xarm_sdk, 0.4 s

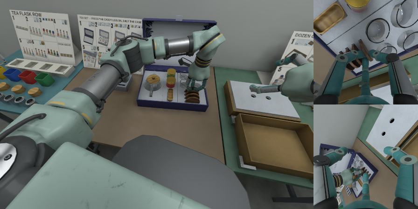R 514 -210 248, 77 13 -63, -62 -8 -78, 95, tips 0 -56 147, 49 28 147, -48 28 147. L 570 23 82, 8 2 -100, 96 27 8, 12, tips 0 18 147, 10 -7 145, -10 -7 145. Base. Head 22 52. Camera 96 26 520, 56 23 -79, 37 -93 0
right.set_servo_cartesian([513.9, -210.4, 247.9, -128.9, 1.4, -81.3])
right.set_gripper_position(570)
right.move_thumb(0.0, -55.7, 146.5)
right.move_index(48.7, 28.1, 146.8)
right.move_middle(-47.8, 27.6, 146.9)
left.set_servo_cartesian([570.0, 22.7, 82.4, 175.2, 0.0, 105.7])
left.set_gripper_position(73)
left.move_thumb(0.0, 17.9, 147.0)
left.move_index(10.4, -7.0, 145.1)
left.move_middle(-9.9, -6.7, 144.6)
base.move(0.0, 0.0, 0.0)
head.move(21.8, 52.4)

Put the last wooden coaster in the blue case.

right.set_servo_cartesian([513.9, -210.1, 247.9, -128.9, 1.3, -81.3])
right.set_gripper_position(572)
right.move_thumb(0.0, -56.0, 147.1)
right.move_index(48.4, 27.9, 146.8)
right.move_middle(-48.1, 27.7, 146.9)
left.set_servo_cartesian([569.9, 23.3, 96.9, 175.2, 0.0, 105.7])
left.set_gripper_position(85)
left.move_thumb(0.0, 17.4, 147.0)
left.move_index(10.9, -7.6, 145.3)
left.move_middle(-11.2, -7.7, 146.0)
base.move(0.1, -0.1, 0.0)
head.move(21.9, 52.4)
